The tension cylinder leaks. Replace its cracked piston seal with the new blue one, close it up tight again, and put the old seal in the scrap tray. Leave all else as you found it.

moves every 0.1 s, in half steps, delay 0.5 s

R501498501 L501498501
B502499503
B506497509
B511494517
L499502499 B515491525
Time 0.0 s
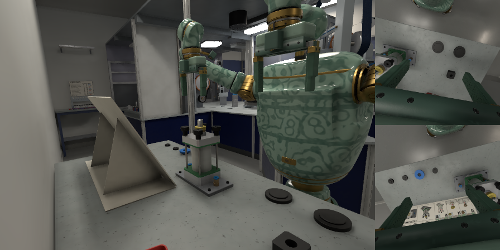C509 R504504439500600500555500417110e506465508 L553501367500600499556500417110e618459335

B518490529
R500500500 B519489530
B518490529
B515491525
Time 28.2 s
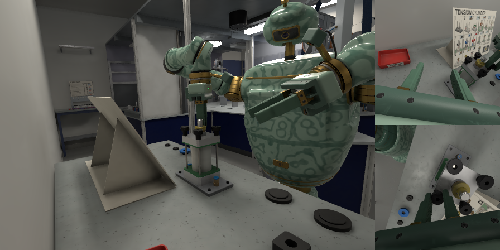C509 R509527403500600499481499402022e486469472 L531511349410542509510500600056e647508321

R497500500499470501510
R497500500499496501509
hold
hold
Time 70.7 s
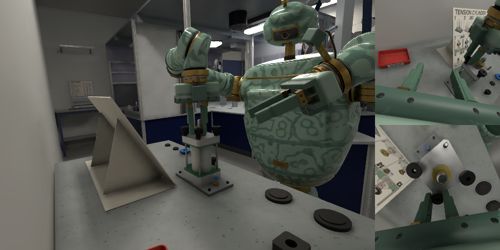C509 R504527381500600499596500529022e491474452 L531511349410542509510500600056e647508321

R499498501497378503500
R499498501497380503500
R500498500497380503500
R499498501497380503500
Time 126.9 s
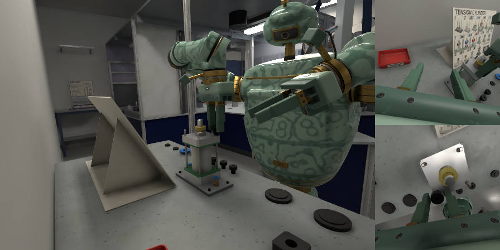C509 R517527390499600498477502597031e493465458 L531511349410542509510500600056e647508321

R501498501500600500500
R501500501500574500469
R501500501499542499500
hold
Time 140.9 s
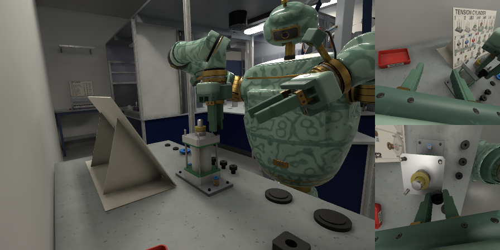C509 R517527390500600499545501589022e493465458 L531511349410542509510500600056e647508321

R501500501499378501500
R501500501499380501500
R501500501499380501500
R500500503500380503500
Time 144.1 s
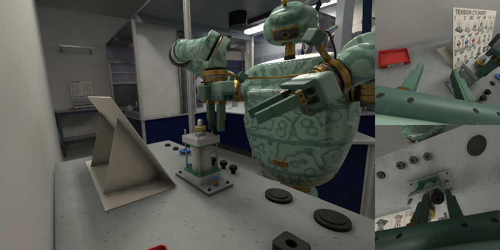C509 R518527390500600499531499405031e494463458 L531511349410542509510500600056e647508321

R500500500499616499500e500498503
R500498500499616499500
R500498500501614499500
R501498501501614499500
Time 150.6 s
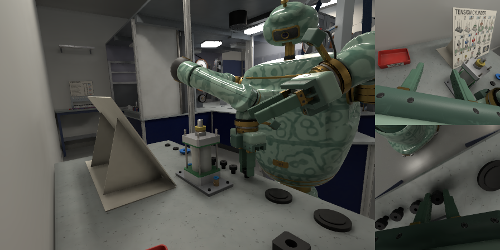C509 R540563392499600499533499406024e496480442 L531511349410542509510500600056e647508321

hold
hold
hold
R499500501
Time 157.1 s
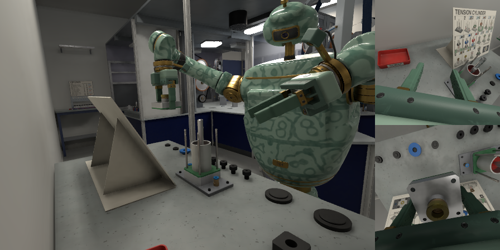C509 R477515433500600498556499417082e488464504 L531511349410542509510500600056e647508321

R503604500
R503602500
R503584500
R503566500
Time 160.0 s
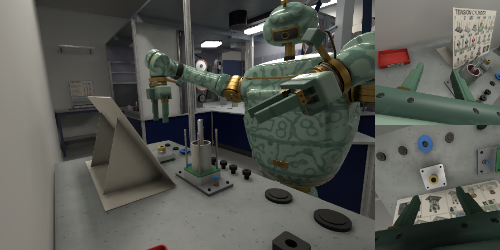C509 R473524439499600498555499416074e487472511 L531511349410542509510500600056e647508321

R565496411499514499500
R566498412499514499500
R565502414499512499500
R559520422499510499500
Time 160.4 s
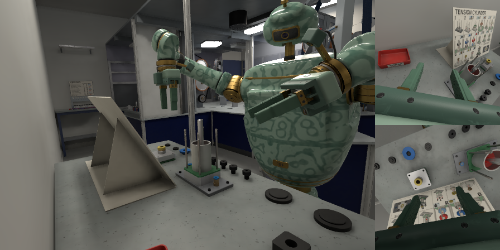C509 R485514422499600499547500412074e488462492 L531511349410542509510500600056e647508321

R547542435497510500500
R527566462
R509584486
R503590500
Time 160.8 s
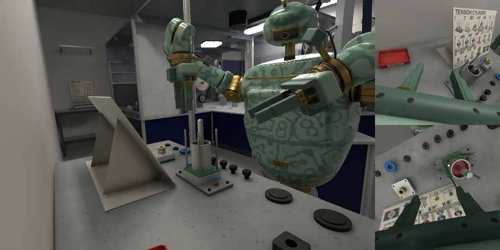C509 R498513403499600499538500408074e491459472 L531511349410542509510500600056e647508321

R500580503
R500560500
R500540500
R501520501
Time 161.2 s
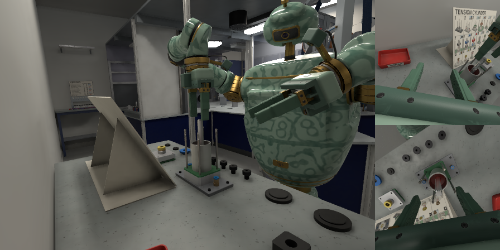C509 R506520392499600499533499406074e492463463 L531511349410542509510500600056e647508321

hold
hold
R500498500500500500460
R500498500500500500460
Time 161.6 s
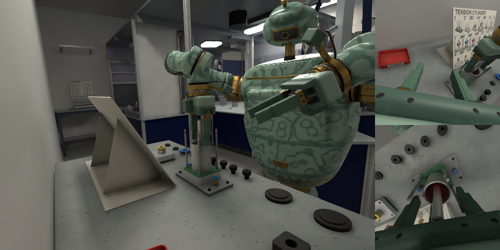C509 R506538392499600499533499406074e488472461 L531511349410542509510500600056e647508321

R501498501500500500460
R501500501500500500490
R501500501500500500490
R501500501500500500490
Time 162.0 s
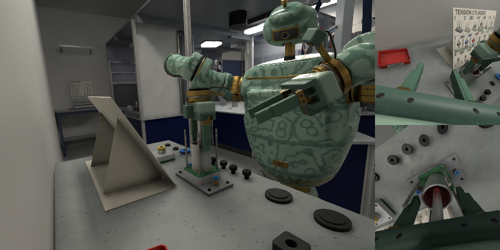C509 R506539392499600498533499406074e488473461 L531511349410542509510500600056e647508321

hold
hold
hold
hold
R501488501
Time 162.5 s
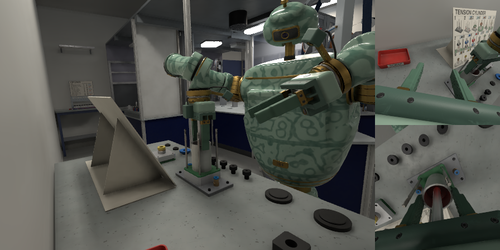C509 R506539392499600498533498406057e488473461 L531511349410542509510500600056e647508321

R501478501
R500464500
R500456500
R500446500
R501436501
R501422501
R501408501
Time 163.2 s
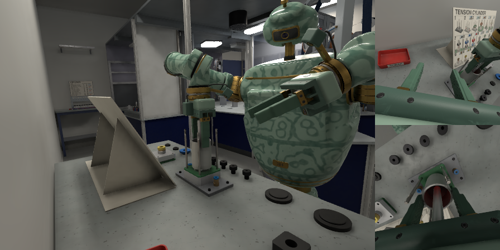C509 R506536392499600498533499406057e488471462 L531511349410542509510500600056e647508321

R501400501
R500396503 L501500504
R489402515 L499510520500502500500
R477416534 L497524541
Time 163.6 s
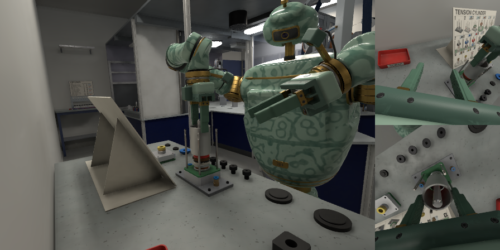C509 R506523392499600498533498406057e491464463 L531511349410542509510500600056e647508321

R458450560 L493542566500504500500
R444486578 L488552584500506500500
R438510586 L487560593499506499500
R443524585 L489558594499506499500
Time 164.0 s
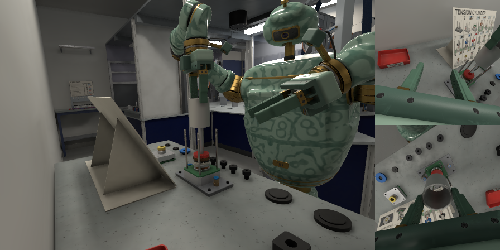C509 R506502393499600498533498406057e497455465 L531512350410542509510500599056e646508321

R453550570 L490558596500506500500
R464574555 L489560594500506500500
R477594534 L475556582500506500500
R489602515e475544517 L462546565500506500500
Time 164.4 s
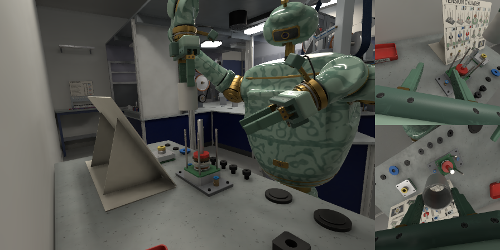C509 R497496406500600498533498406057e495453475 L529521363410542512513500599056e641513321

R497606506 L456534541
R501604501 L461520520
R503604500 L477510507
R501600501
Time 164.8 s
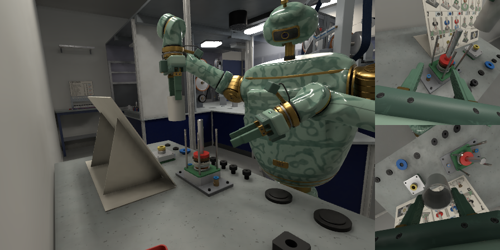C509 R488508419500600498533498406057e489459490 L526533383411543515517500599056e628525324

R501584501
R503564500
R503542500
R501526501
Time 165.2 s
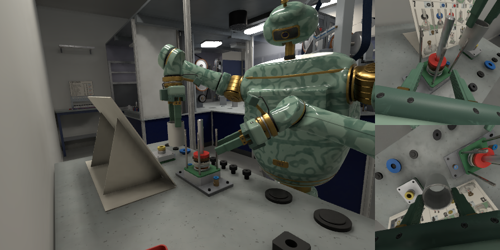C509 R487531420500600498533499406057e484469492 L518539390411543517519500598056e617532330

R501510501
hold
L500500500
hold
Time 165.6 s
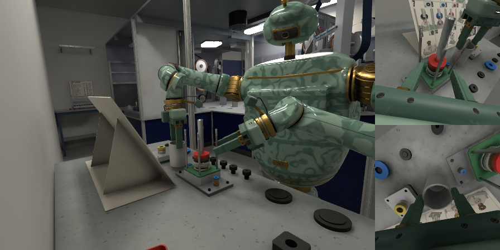C509 R487547420500600498533499406057e481478491 L517540390411543517519500598056e616533330

R501504501500500500513
hold
R500502500
hold
R501494501
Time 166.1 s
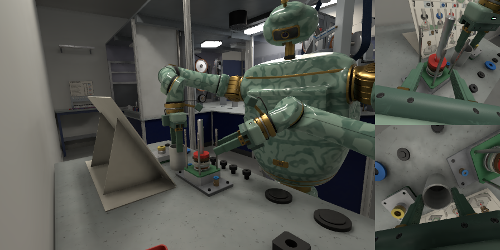C509 R487549420499600498533498406057e481479491 L517540390411543517519500598056e616533330

R501476501
R500450500501500501460
R500420500501500501460
R501396499500500500460 L499500501
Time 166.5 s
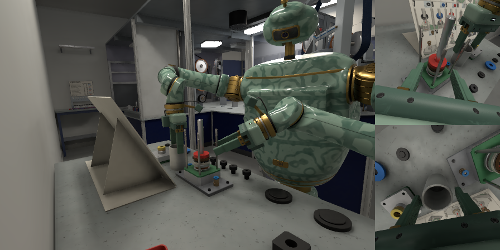C509 R487550420500600498533498406070e480480491 L517540390411543517519500598056e616533330

R507388493500500500470 L487508504
R515392484 L471516504
R530410459 L457514507e465516518
R547430435e527452432 L449510509e458512522
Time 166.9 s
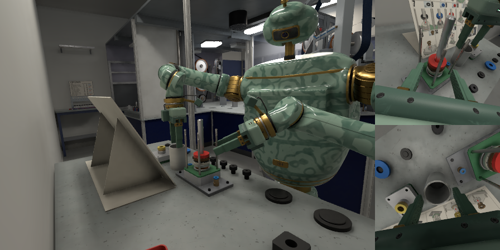C509 R487540420499600498533499406031e482475492 L517540390411543517519500598056e616533330

R557458418e528462412 L456504508
R565480411 L470500506
R563504415499500499500 L487498504
R554518426499500499500 L496498501500498500460
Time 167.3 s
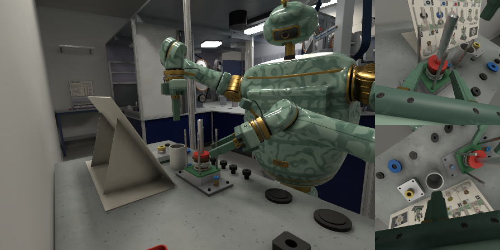C509 R490519416499600498533499406000e486465488 L512542391411543517519500598056e612534332

R533530453 L499498501500498500460
R514534482 L501498501500500500460
R501530499 L501498501500500500490
R499524501 L501498501500500500490
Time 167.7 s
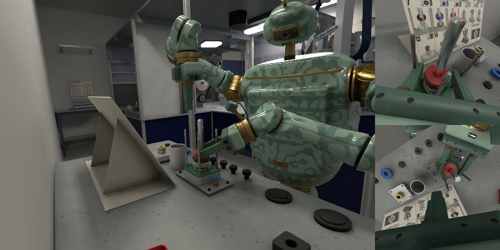C509 R501513400499600499533499406000e490459474 L505543392411543517519500598056e607535335

R500518500 L501498501500500500490
hold
hold
hold
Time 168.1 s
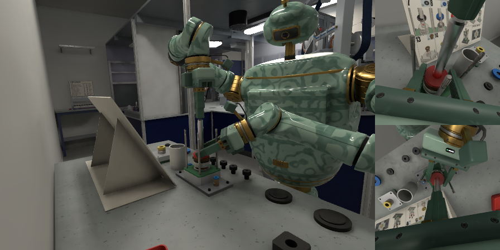C509 R506519392499600499533499406000e493462463 L505543392411543517518500598045e606535335

hold
L501492501
L500488500
L500482500
L500484500
R499518501 L500486500
L500486500
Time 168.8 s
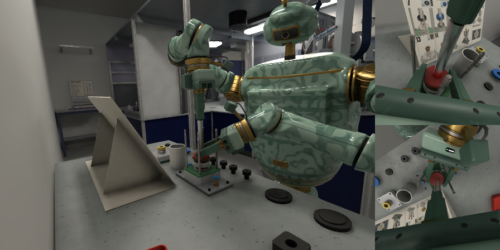C509 R506519392499600498533499406000e492462463 L505543392411543517518500598045e606535335

hold
hold
hold
R499500501
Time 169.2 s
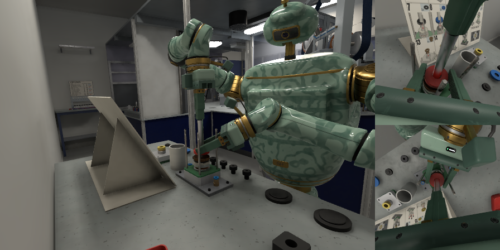C509 R507519392499600498533498406000e492462463 L505540392411543517518500598045e605533334

R494484505501500499540
R478474529500500500540
R458474558499500501540 L501494501
R444484578500500500534 L500486503
R438494584500500500500 L499476501
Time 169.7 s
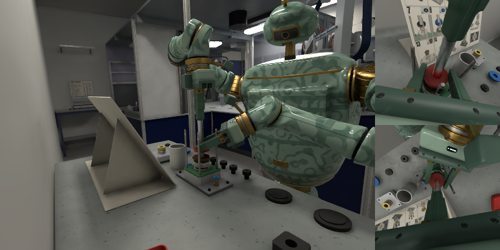C509 R507519392499600498533498406000e492462463 L505538392411543517518500598045e605532334

R437496582 L499470499
R438496584 L500466500
R437496585 L501456501
R437498585 L501446501
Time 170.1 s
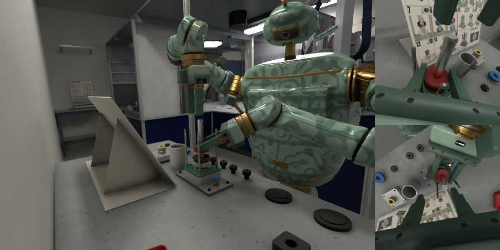C509 R501515400499600498533498406071e490461474 L505538392411543517518500598045e604532334

R435498586 L500428500
R440496585 L502418496
R440496582 L509420483500496500500e495446488
R441496578 L517434465500490500500
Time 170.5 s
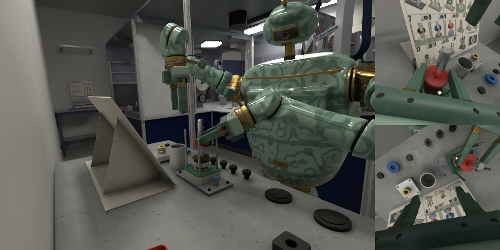C509 R488514417500600498533498406074e487463492 L505532392411543517518500598045e602527333

R453498562 L530466435499484501500
R468498545e502516526 L539496410500478500500
R483498523 L547516397500476500500
L548518396500474500500
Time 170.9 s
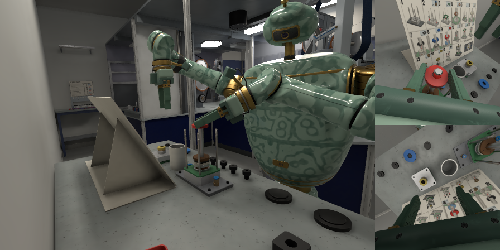C509 R475514435500600497533498406074e488467508 L505517392411543517518500598045e600515331

L548518399500474500500
L548518399499474499500
L548518399499474499500
L548520399500472500500
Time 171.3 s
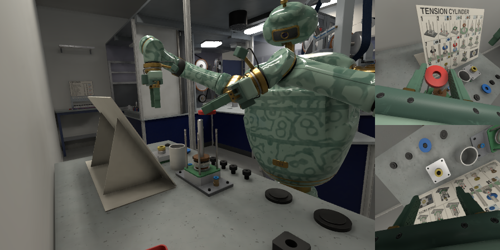C509 R467514446500600498533498406074e489470514 L510511380410543507508500600045e607513326

L547526400500474500500
L545536404499476499500
L543552411499478499500
L539568424499480501500
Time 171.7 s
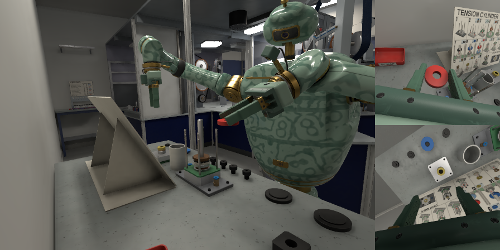C509 R466513447500600498533498406074e489470515 L521515355410543489487500599045e629514321

L529582440499484501500
L523594457500488500500
L515602475500492500500
L509600486
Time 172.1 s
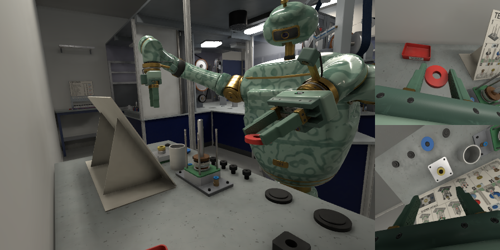C509 R466513447500600498533498406074e489470515 L531522335414543473470500595045e645516322

L504584496
L503564500
L501542501
L501526501
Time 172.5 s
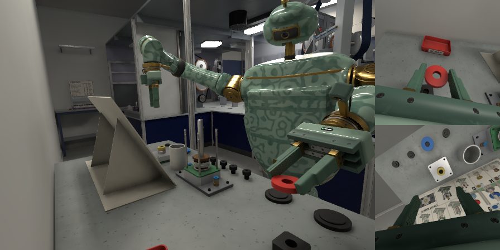C509 R466514447500600498533498406074e489470515 L536540323417543464460500592045e653523325

hold
L501506501
hold
hold
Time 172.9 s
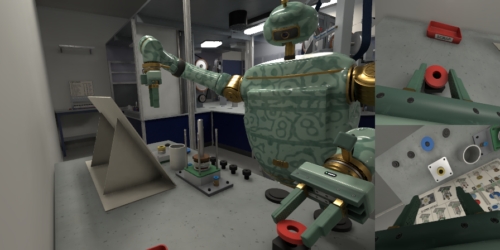C509 R466514447500600498533498406074e489470515 L537555322417543463459500591045e654528327

L501506501500500497512
hold
hold
hold
L500486503
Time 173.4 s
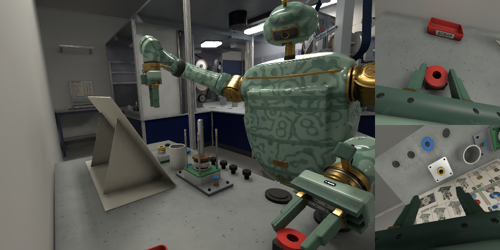C509 R466514447500600498533498406074e489470515 L537558322417542463459500591045e654529328

L499466501
L498452515500504500500
L494446541500510500500
L487456572500518500500
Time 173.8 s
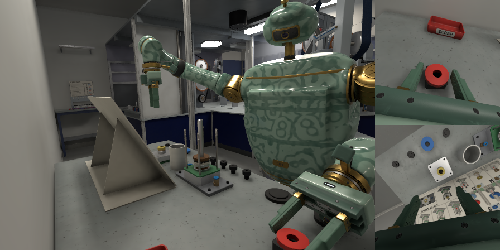C509 R466514447500600498533498406074e489470515 L537559322418543463459500591057e654530327

L482474598501526501500
L481490612501530501500
L481494615500532500500
L481494615500532500500
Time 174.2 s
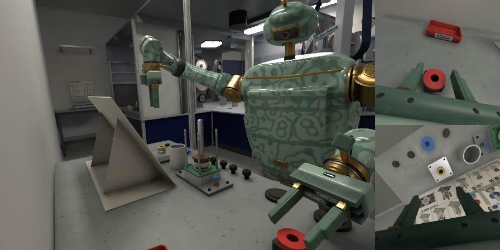C509 R466514447500600498533498406074e489470515 L537553323417543464460500592057e653527326

L481494618500532500500
L482494617500530500500
L482494617503530500500
L478494612503530500500
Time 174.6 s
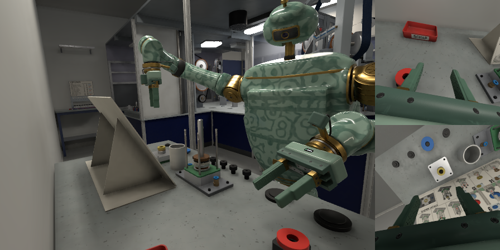C509 R466514447500600498533498406074e489470515 L533547345412543480478500598057e647528326

L470494603500528500500
L455496582500522500500
L440498553500512500500
L429500532500506500500e427512524
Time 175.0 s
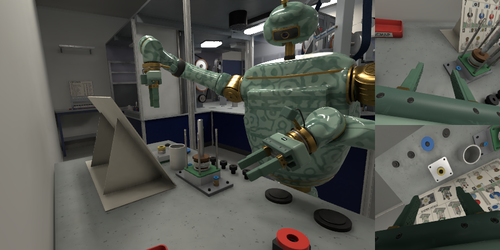C509 R466514447500600498533498406074e489470515 L529546368410543500500501600057e636532327

L426500519
L436500513
L452498506
L472498502
